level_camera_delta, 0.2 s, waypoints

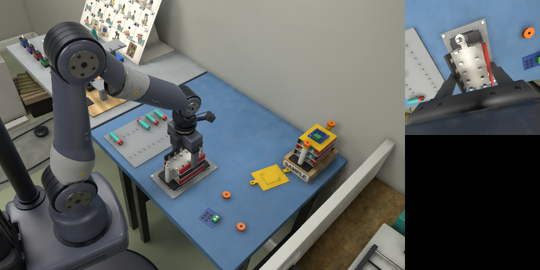R -23 801 724, 0 100 1, 68 0 -73, 79. Base. Camera 878, 3 70 72, 100 -4 0

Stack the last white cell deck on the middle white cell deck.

R500502501500500500517 B500500500
